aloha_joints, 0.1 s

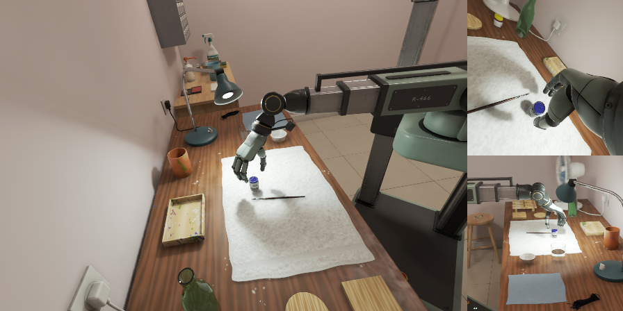R joints 54 91 71 72 25 -63 -45, 477 -455 75, 0 0 -100, 97 -26 0, 60, tips 15 9 124, 21 83 125, 4 84 125, -12 85 122. Torso joints 507. Camera 914 -93 567, -57 -58 -58, -63 77 -14
[0.946, 1.593, 0.071, 0.072, 0.438, -1.107, -0.789, 0.62, 0.015, 0.009, 0.124, 0.021, 0.083, 0.125, 0.004, 0.084, 0.125, -0.012, 0.085, 0.122, 0.507]

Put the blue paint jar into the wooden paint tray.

[0.941, 1.532, 0.072, 0.073, 0.450, -1.049, -0.814, 0.42, 0.015, 0.020, 0.124, 0.021, 0.072, 0.125, 0.004, 0.073, 0.125, -0.012, 0.074, 0.122, 0.507]
